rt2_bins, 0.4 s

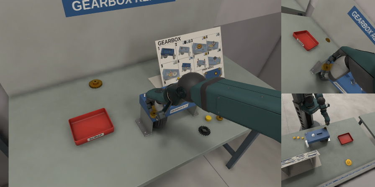R 519 -233 188, 0 -1 -100, 88 -48 1, 13, tips 15 27 124, 16 67 125, 7 45 63. Base. Camera 364 178 699, 33 -64 -69, -88 -48 3

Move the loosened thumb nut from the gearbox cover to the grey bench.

0 105 155 66 128 128 134 255 128 128 128 128 128 128 128 128 128 128 128 128
